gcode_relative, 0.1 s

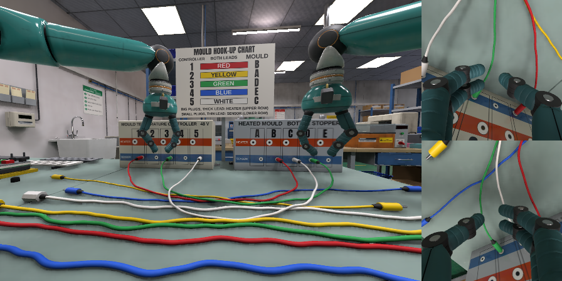R 537 -241 86, 7 -4 -100, 50 87 0, 18, tips 0 -18 145, 12 17 147, -12 17 147. L 577 174 85, 7 3 -100, -43 90 0, 18, tips 0 18 145, 12 -17 147, -12 -17 147. Base. Camera 182 6 124, 100 6 -5, 6 -100 0

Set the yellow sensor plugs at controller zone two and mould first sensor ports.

T1 G91 G1 X-6.8 Y-1.5 Z-0.4 A0.0 B0.4 C-3.5 S16.5
T2 G91 G1 X-2.2 Y19.5 Z-0.6 A0.1 B0.1 C3.3 S18.6
